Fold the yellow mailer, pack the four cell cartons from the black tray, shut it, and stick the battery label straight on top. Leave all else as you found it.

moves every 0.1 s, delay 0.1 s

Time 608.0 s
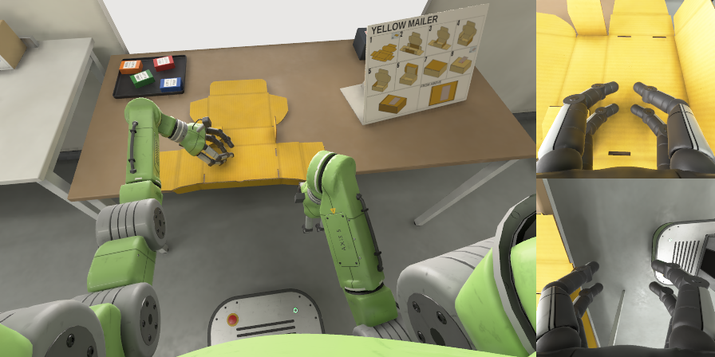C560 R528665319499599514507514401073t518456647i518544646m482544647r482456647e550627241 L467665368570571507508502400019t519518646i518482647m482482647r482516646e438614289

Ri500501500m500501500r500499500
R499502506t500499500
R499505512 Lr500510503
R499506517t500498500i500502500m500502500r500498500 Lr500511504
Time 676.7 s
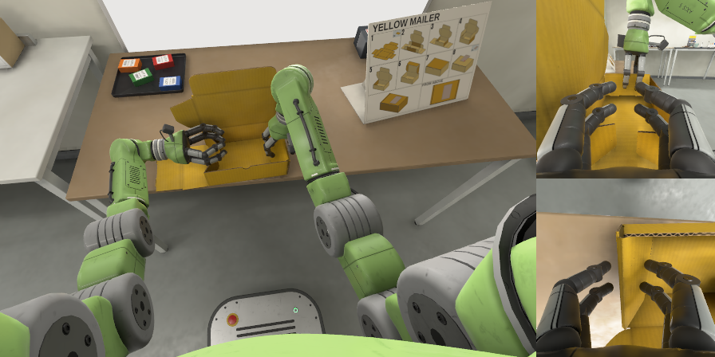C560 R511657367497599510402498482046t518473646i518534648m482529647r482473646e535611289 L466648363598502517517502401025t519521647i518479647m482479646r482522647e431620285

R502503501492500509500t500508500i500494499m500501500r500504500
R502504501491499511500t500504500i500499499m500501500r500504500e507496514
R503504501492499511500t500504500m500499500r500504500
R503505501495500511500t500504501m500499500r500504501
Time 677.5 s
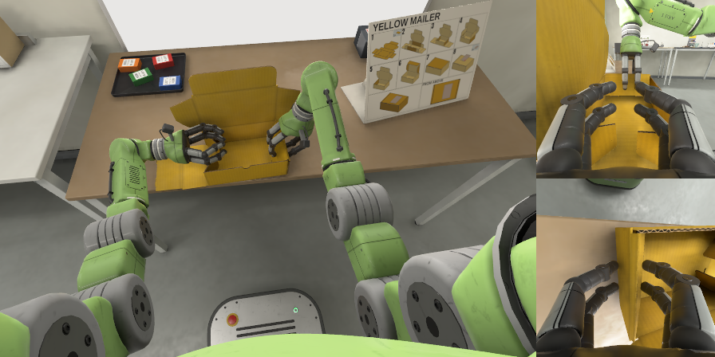C560 R511660367470595495406469483031t518484647i518531646m482530647r482482647e541610295 L466647363598502517517502402025t519521647i518479647m482479647r482521647e431620285

R501502500499500504500t500505500i500500501m500499500r500505500
R500501500t500500499r500505500
Rm500499500r500505500
Rt500506498i500494499m500494499r500506498
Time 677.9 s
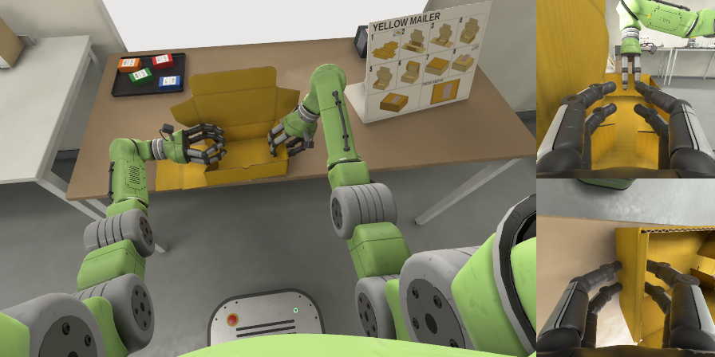C560 R511661367463593493409463484027t518488647i518532647m482531647r482488647e542610295 L466647363598503517517502402025t519521647i518479647m482479647r482521647e430620285

Rt500519492i500474492m500474492r500524487
R499503500t500529483i500458480m500458480r500538473
R498504500t500530479i500458477m500458476r500541467 Lr500500499
R497503500t500525483i500467482m500466481r500537472
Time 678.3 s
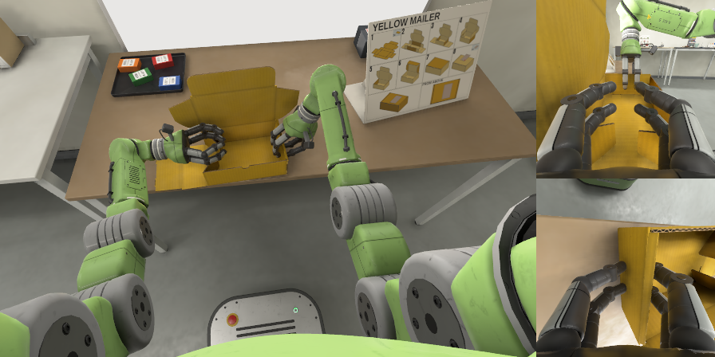C560 R512662367464593493408463484006t518496644i518518644m482518644r482495644e542610295 L465647363598503517517502402025t519521647i518479647m482479647r482522647e430620285

R496503500r500535473 Lm500500499
R496504500t500523485
R496506499r500535474
R496508499 Lm500501500
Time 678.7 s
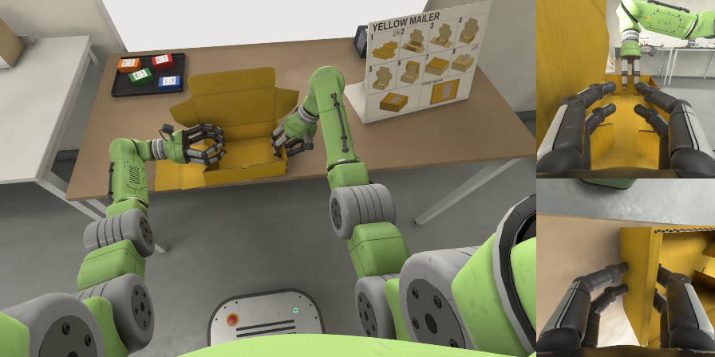C560 R512663367465593493408464484003t519498642i518518643m482517643r482497643e542611295 L465647364598503517517502402025t519521647i518479647m482478646r482521646e430620285

R496509499 Lr500500501
Ri500466481m500465480r500534474 Lm500502500
hold
hold
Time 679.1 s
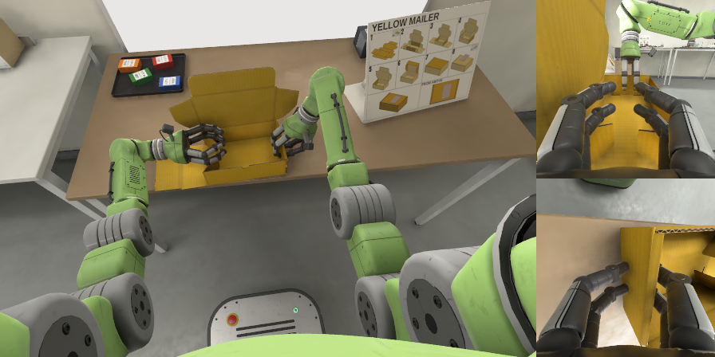C560 R512663368464593494408464484003t519499642i518518643m482518643r482497642e542611296 L465647364598502517517502402025t519521647i518479647m482478646r482521647e430620286

hold
Rt500520487i500469483m500468483r500531477 Lm500503500
Rt500516491i500475489m500474488r500526483
Rt500513493i500480492m500479491r500522487
Rt500511495i500483494m500482493r500519490 Lr500501500
Rt500509495i500485494m500485494r500516491
Rt500508496i500487495m500486495r500515492
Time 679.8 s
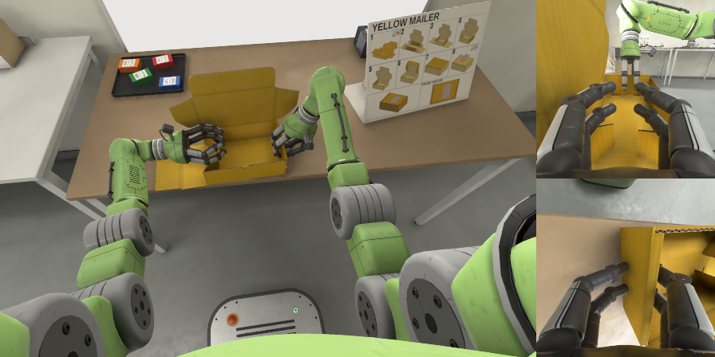C560 R512663368464593494408464484004t519498642i518518644m482518644r482497642e542611296 L465647364598502517517502402025t519521647i518479647m482479647r482521647e430620286

Ri500488496m500487496r500513493
Rt500507497i500489496m500488496r500512494
Rt500506498i500489497 Lr500500499
Ri500490497m500489496r500511495
Rt500504499i500492498m500491498r500509497
Rt500502500i500495499m500495499r500506498 Lm500502500
Rt500501500i500498499m500497499r500503499
R496506499500500501500i500499500m500499500r500501500
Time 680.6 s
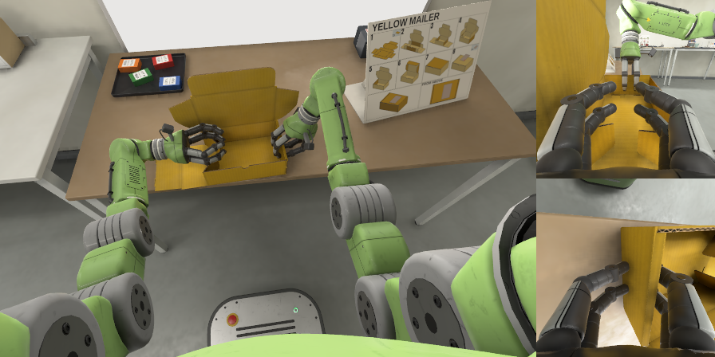C560 R512663368464593494408463484005t519499642i518520644m482519644r482497642e542611296 L465647364598502517517502402025t519521647i518479647m482479647r482521646e430620286

R496505499t500499500i500499500m500499500r500499500 Lr500500501
R496503499t500499500i500500499m500500499
R497501499t500498500i500501499m500501499r500498500
R498500499t500498500i500502499m500502499r500498500
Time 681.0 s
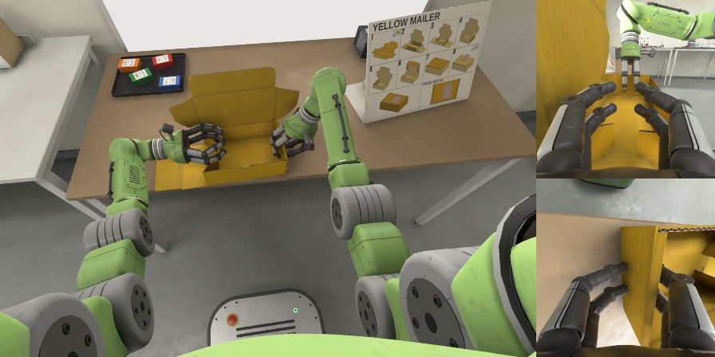C560 R512663367463593493409462484010t519496642i518522644m482522644r482495642e543611295 L465647364598503517517502402025t519521647i518479647m482479647r482522647e430620285

Rt500492501i500505500m500505500r500491501
Rt500479503i500512502m500512502r500479503
Rt499475504i500514503m500514502r500476504
Rt500486503i500513502m500513502r500486503
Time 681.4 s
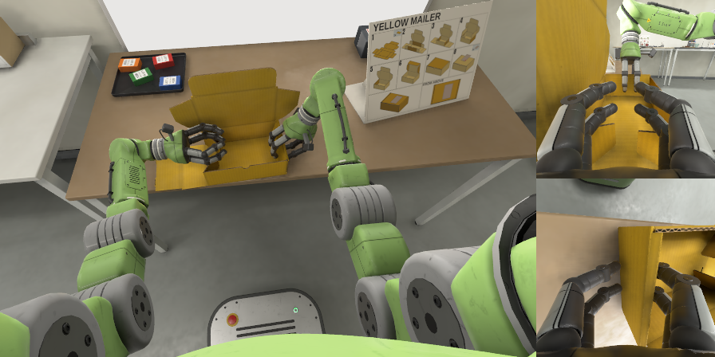C560 R512663367463593493409462484041t519477645i518534646m482533646r482478645e543611295 L466647363598502517517501402025t519521647i518479647m482480647r482522647e431620285

Rt500497501i500509501m500508501r500496501 Lm500499500
Ri500503500
Ri500498500r500501500
Ri500495500m500499500 Lr500499499
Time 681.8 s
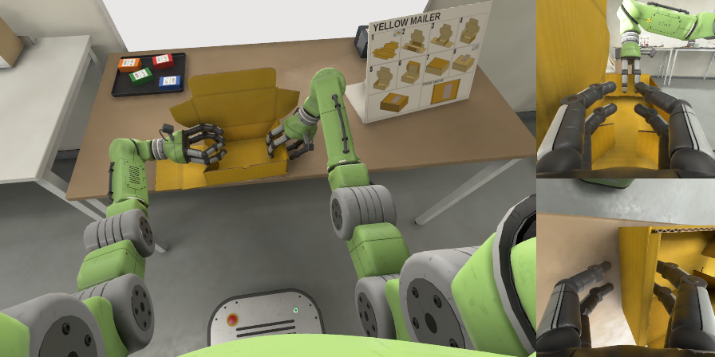C560 R512663367463593494409462484052t519473646i518541647m482541647r482473646e543611295 L466647363598502517517501402025t519521647i518479647m482479647r482522647e431620285

R501501500i500494500m500496500
Rm500495499
Ri500494499m500494499
Rm500495500 Lm500499500
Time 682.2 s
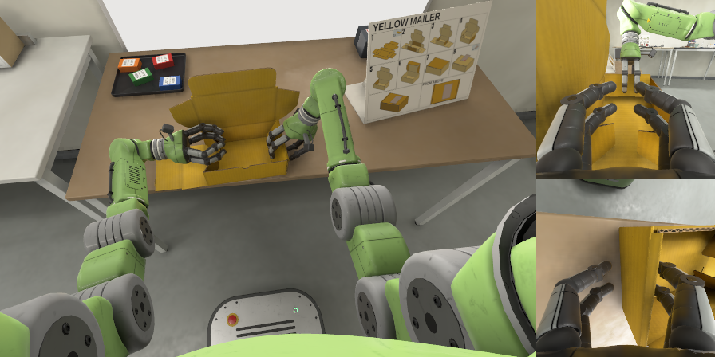C560 R512664367463593494409462484048t519474646i518538647m482538646r482474646e543611295 L466647363598502517517501402025t519521647i518479647m482479647r482521646e431620285

Ri500495499
Rm500496500 Lr500500501
hold
Ri500497500 Lr500500501
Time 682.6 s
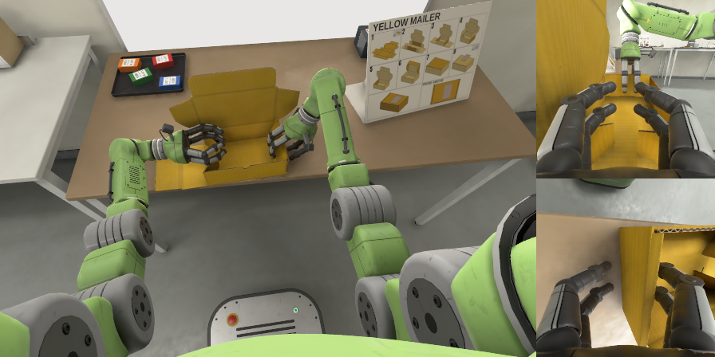C560 R512664367463593494409462484046t519474646i518535646m482535647r482474646e543611295 L466647363598502517517501402025t519521647i518479647m482479647r482521647e431620285

Rm500497500
hold
Lr500500499
hold
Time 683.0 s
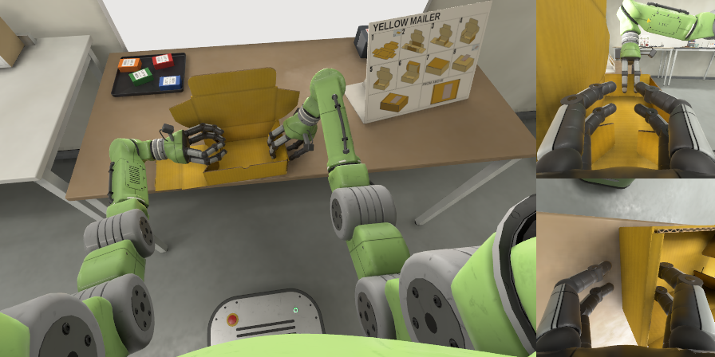C560 R512664367463593494409462484045t519474646i518535646m482534647r482474646e543611295 L466647363598502517517501402025t519521647i518479647m482479647r482522647e431620285

R501499499500500499500t500501500i500499500r500501500 Lr500499499
R500493499500500496500t500507498i500489498m500488498r500510498
R499485499501500493500t500517494i500474493m500473492r500524492
R498481499502500492500t500525490i500462486m500462485r500534484
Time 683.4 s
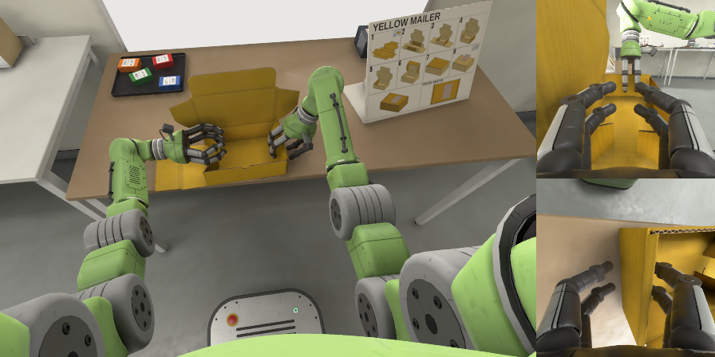C560 R512662367467594494407466484036t519478645i518530646m482530646r482479645e542611295 L466647363598502517517501402025t519521647i518479647m482479647r482521646e431620285

R498482499502500492500t500521490i500467485m500466484r500530484
R499485500501500494500t500508496i500481491m500480491r500517491
R500489501500500497500t500503499i500486494m500485494r500514494 Lr500500501
R502492501t500510495i500476488m500475487r500523487
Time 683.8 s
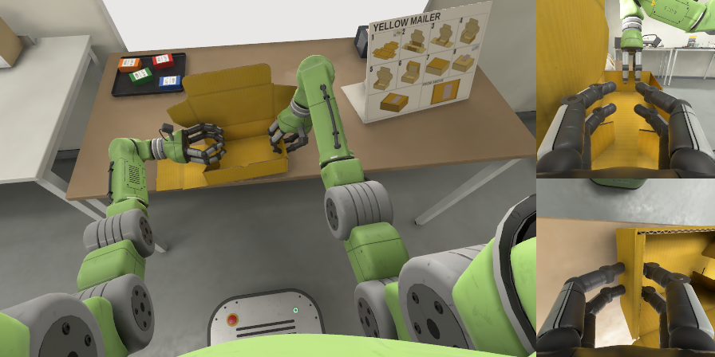C560 R511656367477597496404476483006t519493640i518514642m482514642r482492640e540607294 L466647364598503517517502402025t519521647i518479647m482478647r482521646e431620285

R502494501500500499500t500512493i500473485m500473484r500525484
R502495500t500513493m500472484r500526484 Lm500501500r500499500
R501497500500499500500
hold
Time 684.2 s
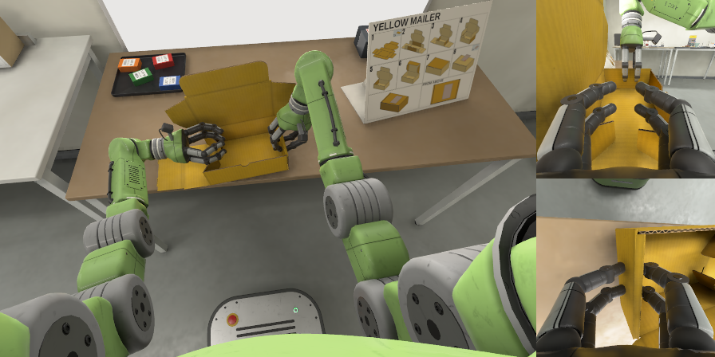C560 R511654367479598496404478484004t519494640i518514642m482513642r482493640e539606295 L465647364598503517517502402025t519521647i518479647m482479647r482522647e431620285

Rm500473483 Lr500499499
hold
R500498499
hold
Rt500511493 Lm500499500
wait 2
Rt500511494 Lm500499499
hold
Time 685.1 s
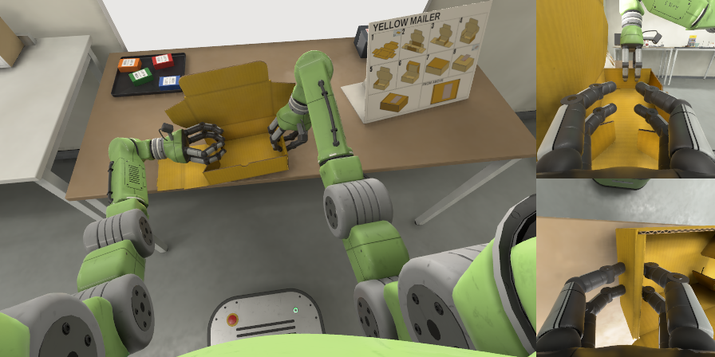C560 R511654367479598496404478483004t519494640i518513642m482513642r482493640e539606295 L465647364598503517517502402025t519521647i518479647m482479646r482521646e431620285

hold
R501502500
R502507500 Lm500499501
R502509500
R501510500 Lr500500501
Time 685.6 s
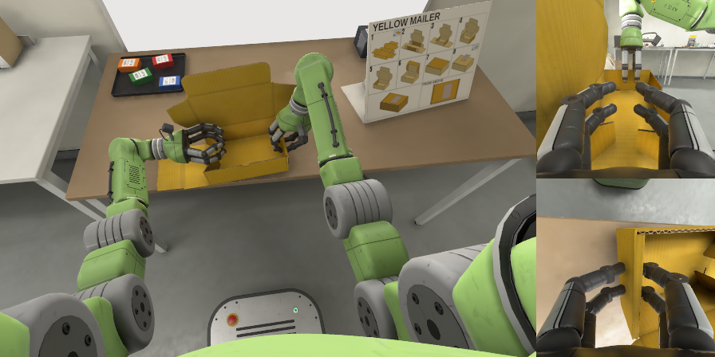C560 R512656367478598496404478483004t519493640i518513642m482513642r482493640e539607295 L466647364598503517517502402025t519521647i518479647m482479646r482520646e431620285

R501509500m500473484 Lm500498501
R500508500r500526483
R500505499 Lr500501500
Lr500502500
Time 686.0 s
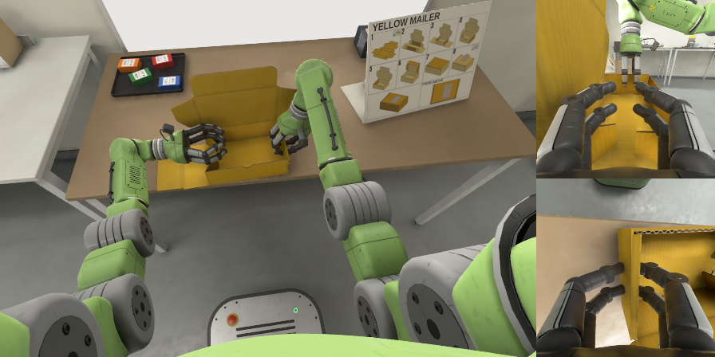C560 R512660367478598496404478483004t519493640i518512642m482512642r482493640e539609295 L466647363598502517517502401025t519521647i518479647m482480647r482519647e430620285

Rm500475485
Lm500497500r500503500
Rt500510495i500478488m500478487r500523486
Rt500504498i500486493m500486493r500515492 Lr500504500
Rt500498501i500494498m500494497r500508497
Rt500496502i500499499m500498499r500503499
Rt500495502i500503500m500502500r500501500
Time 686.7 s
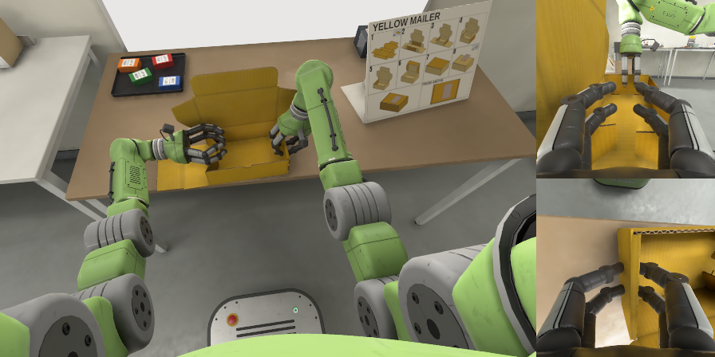C560 R512660367478597496404478483006t519491641i518513642m482513642r482492641e539609294 L466647363599502517517502401025t519521647i518479647m482480647r482520646e430620285

Rt500494502i500505501m500504501r500499500 Lm500496500r500504501
R500501500m500504501r500497501
Rt500504500i500496500m500496500r500504501 Lr500505500
Rt500505500i500495500m500495500r500504501 Lr500504500
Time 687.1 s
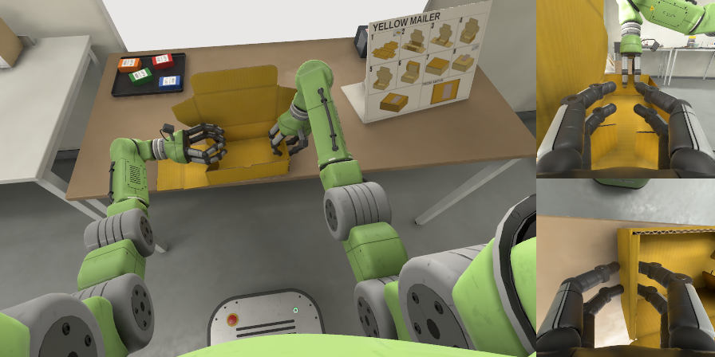C560 R512660367478597496404477483017t519485643i518518643m482518643r482489641e539609294 L466647363599502517517502401025t519521647i518479647m482478646r482521647e431620285

Ri500496500m500496500r500504501
Rt500501501
Rr500502500 Lm500498500
Ri500499500 L500504498499500499500t500503500i500497500m500496500r500507500
L500494498497500503500t500507500i500493500m500491500r500512500
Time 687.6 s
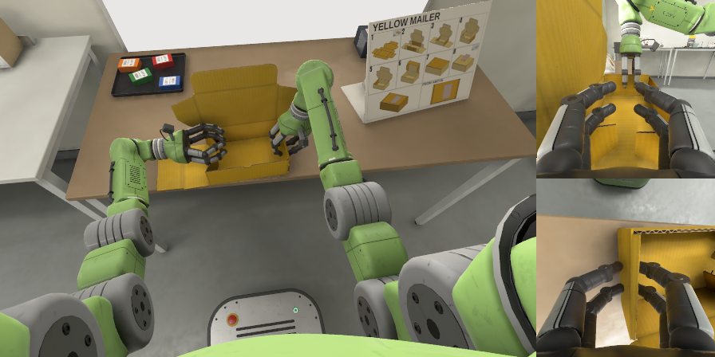C560 R512659367478597496404477483011t519489644i518517644m482516644r482490644e539609295 L466647364599502517517502401025t519521647i518479647m482478646r482521646e430620285

Rm500498500 L501484498496500507500t500503500i500497500m500494500r500508500
L510484498496500511500t500506500i500494500m500491500r500508500
L522491498497500515500t500503500i500497500m500498500r500501500
L528496498497499517500t500508500i500491500m500495500r500504500
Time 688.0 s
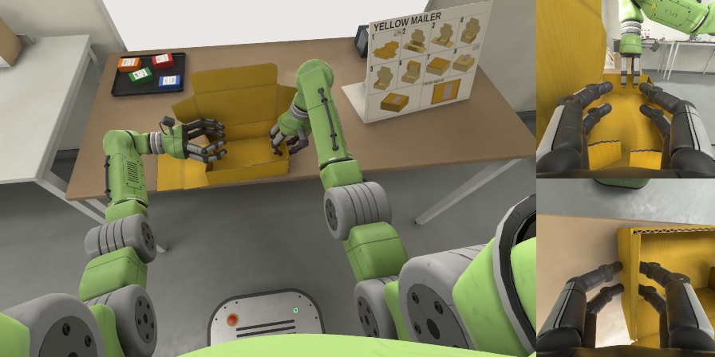C560 R512660367478597496404478483012t519489644i518517644m482516644r482490644e540609294 L468643363598513517517499401036t519526647i518474647m482470646r482531647e433620281

L528497499497499518500t500503500i500496500m500499500r500499500
Rr500501500 L527499499497499518500t500507500i500492500m500494500r500505500
L527500499497500517500t500511500i500489500m500490500r500510500
L528501501498500513500r500510500
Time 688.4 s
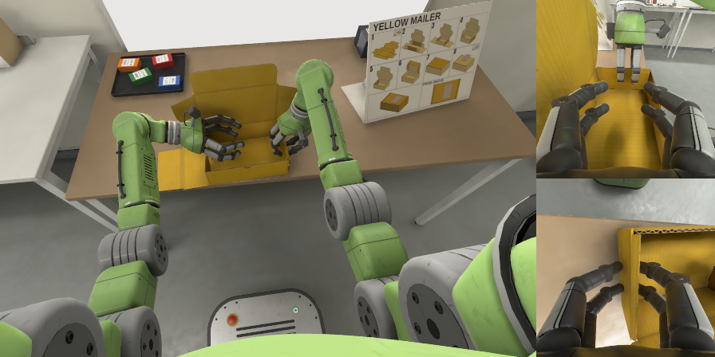C560 R512660367478597496404477483012t519489644i518517644m482517645r482490644e539609294 L479643362591539516518499402050t519533647i518467647m482467646r482533647e440620277

Rt500503500i500496499m500495499r500505499 L529503503499500508500r500507500
L529505503499500505500m500497500
L529505503500500505500
Ri500496499 L529505503500500505500
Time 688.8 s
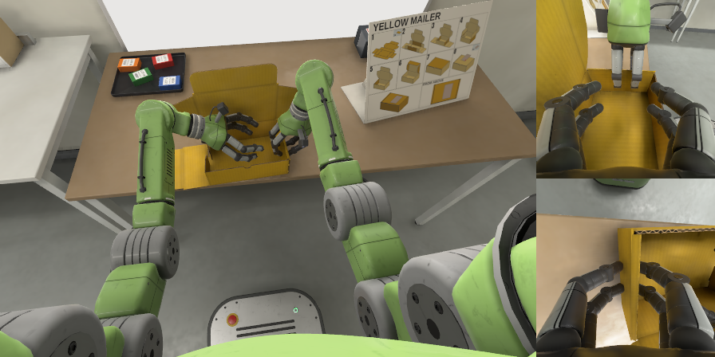C560 R512660367478597496404478483010t519490645i518516644m482516645r482491644e539609294 L491645364584552515518499402069t519543647i518458647m482458646r482542647e445620277

L530505503499500505500
L530505504499499505500
L528505503499499505500
L518503501500500503500
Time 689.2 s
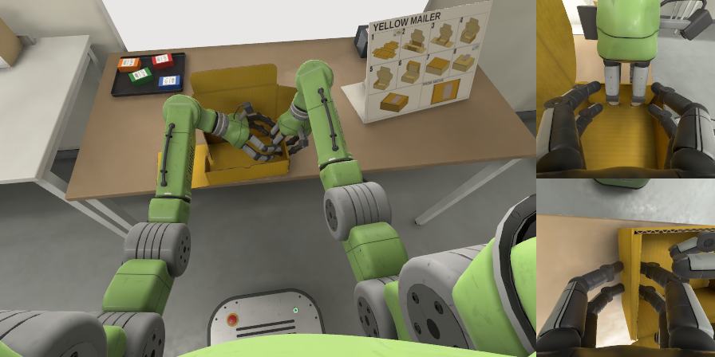C560 R512660367478597496404478483009t519491645i518516644m482516645r482491644e539609294 L503648365580558514518499402069t519543647i518457647m482457647r482543647e451619279

hold
hold
Rr500503499
hold
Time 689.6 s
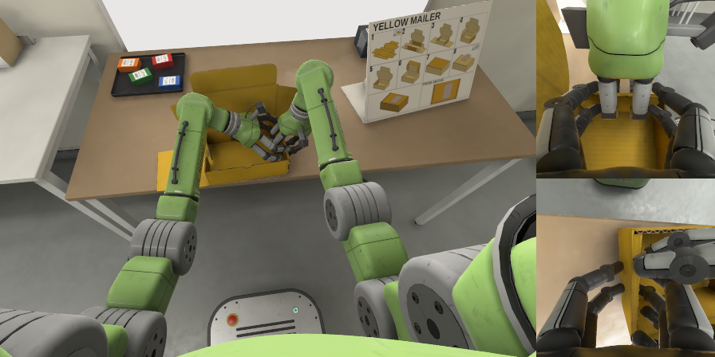C560 R512660367478597496404478483009t519491645i518516644m482516645r482491644e539609294 L508649366579560514518499402069t519543647i518457647m482457647r482543647e453619280

Rt500502499
L499499499
L499499498
hold
L500499498
hold
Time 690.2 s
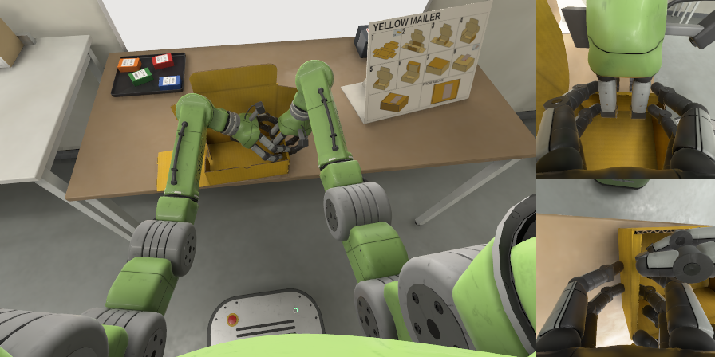C560 R512660367478597496404478483009t519491645i518516644m482516645r482491644e539609294 L507648366579560514518499402069t519543647i518457647m482457647r482543647e452619280

hold
L498502499
L497504499501500501500
L496506499502500501500
L497507498
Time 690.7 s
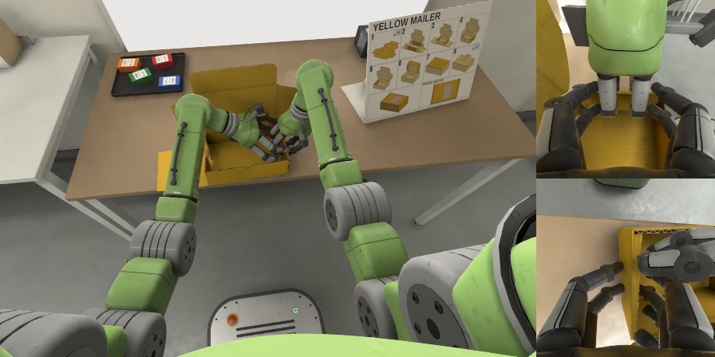C560 R512660367478597496404478483009t519491645i518516644m482516645r482491644e539609294 L507649366578560515518500402069t519543647i518457647m482457647r482542647e452619280

Rm500495498 L498506498
L499504498501500500500r500503500
L500504498r500504500
L501504498
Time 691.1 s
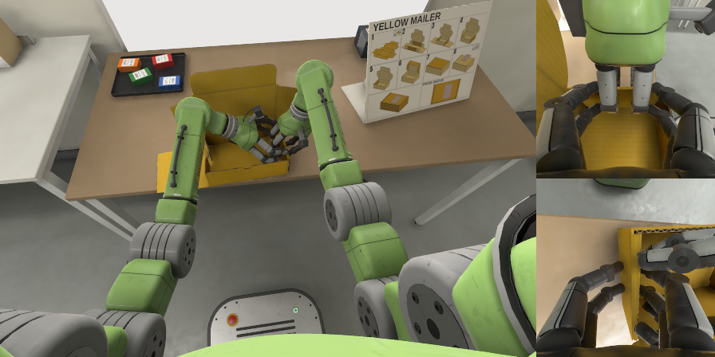C560 R512660367478597496404477483009t519491644i518516644m482516645r482491644e539609294 L506651366578560515518501402069t519543647i518457647m482457647r482540647e452620279

L501504498r500505500
L500505498t499500500
L500506498
Ri500497500 L500507497r500505499
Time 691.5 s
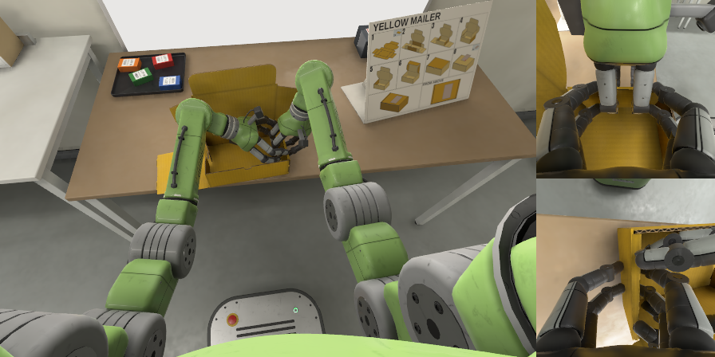C560 R512660367478597496404478483009t519491644i518516644m482516645r482492644e539609294 L506652366578560515518501402070t519543647i518457647m482457647r482541647e452620279

L500507497t498500500r500505499
hold
Lr500506499
L500507497
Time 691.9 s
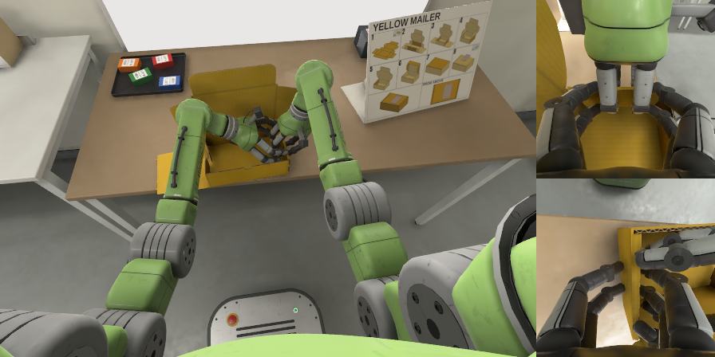C560 R512660367478597496404478483008t519491644i518515645m482516645r482492644e539609294 L506652366579560515518501402070t519543647i518458647m482457647r482542647e452620280

Lt498499500r500506500
Li500499499r500507500
Rt500505498i500493497m500491497r500506498 Li500498499
Rt500515492i500479490m500477489r500520490 Lt497499500
Rt500524484i500465478m500463477r500533477 Li500498500
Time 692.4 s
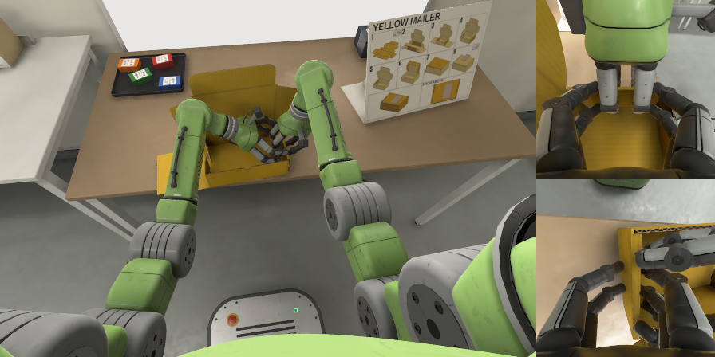C560 R512660367478597496404478483006t519492644i518514644m482515644r482493643e539609294 L506652366579559515518501402070t519544646i518457646m482457647r482543647e452620280

Rt500525483i500464476m500462474r500533475 Lt497498500
Rt500524484m500462474r500532476 Li500500501
Rr500532477
Rt500523485
Li500501500
hold
Lt497498501i500501500
Li500501500r500504500
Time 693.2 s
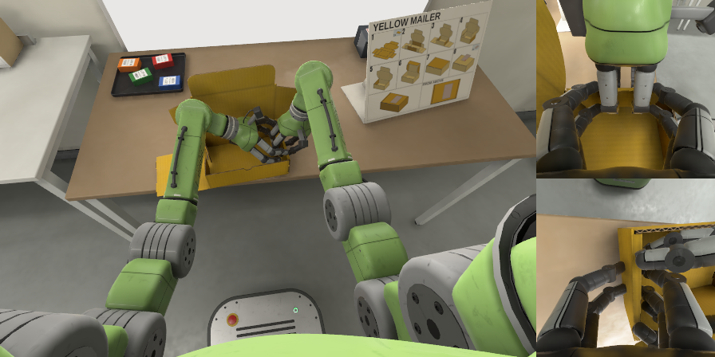C560 R512660367478598496404478483003t519494643i518513644m482514644r482495643e539609294 L507652366579559515518501402071t518543646i518457647m482457647r482544647e452620279

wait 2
Rt500518489i500471483m500469481r500526483
Rt500513493i500479489m500476487r500518490 Lt498498500
Rt500510495i500483492m500480490r500514493
Rt500507497i500487494m500484493r500510495 Lr500503499
Rt500506497i500489495m500486494r500508496
Rt500505498i500491496m500488495r500507497
Rt500504498i500493497m500490496r500505498
Ri500494497m500491496r500504498 L500509498t498498499
Rt500503499i500494498r500504499 L500510498r500504500
Rr500504499 L500512497
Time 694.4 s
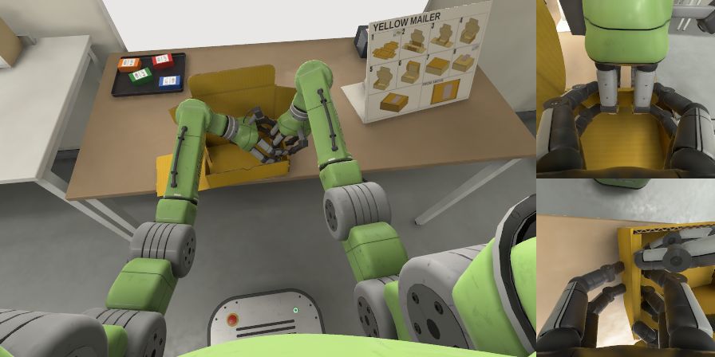C560 R512660367478597496404478483006t519492644i518514644m482515645r482493643e539609294 L507652366579559515518501402070t519544646i518457647m482457647r482543646e452620280

Ri500495498r500503499 L500513497
L500514497
Rm500491497 L500515497t497497501
L500515497r500502500
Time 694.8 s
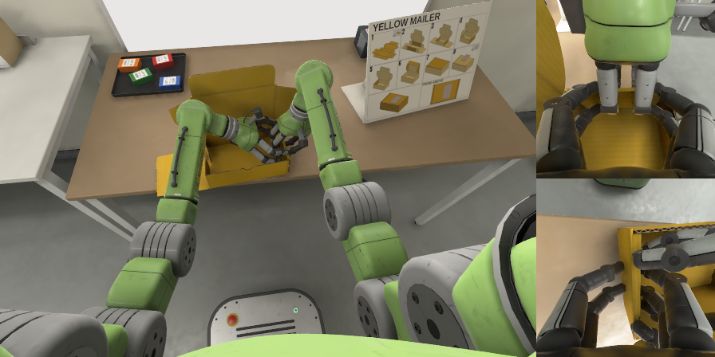C560 R512660367478597496404478483006t519492644i518514644m482515645r482493644e539609295 L507652367580558515518501402070t519544646i518457646m482457647r482544647e452620280

Li500499500
Rt500503499 Lt496496501
Rm500492496 Lr500501500
hold
Rr500503499 Lr500501500
Rt500502499i500497498m500494497r500502499
Rt500501500i500499500m500498500r500501500 Li500499501r500501500
Rt500499500i500501500m500501500r500499500 Lr500500501
Rt500498500i500501500m500501500r500498500 Lr500499500
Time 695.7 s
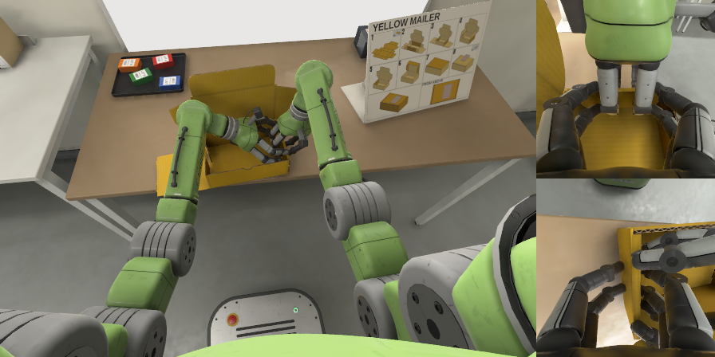C560 R512660367478597496404478483007t519492644i518515645m482516645r482493644e539609295 L507652367580558515518500402070t519543647i518457647m482457647r482544647e452620281

Rt500498500i500502500m500501500r500498500
R500500500t500497500i500502500m500502500r500497500
Rt500492501i500506500m500505500r500492501 Lt495496500
Rt500490502i500509501m500508501r500489502
